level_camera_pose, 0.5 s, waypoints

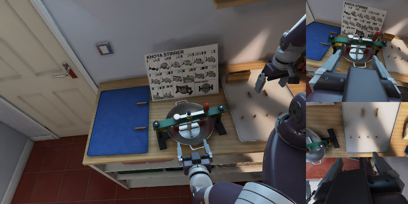R 383 645 489, 0 100 0, 98 0 18, 93. L 34 708 279, -5 40 92, 100 0 5, 94. Base. Camera 937, -14 80 58, 98 18 0
R596661372500600500598500518093 L509677320495540592600500505094 B500500500

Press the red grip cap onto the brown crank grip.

R591662372500600500600500507087 L509677320495541591600500506094
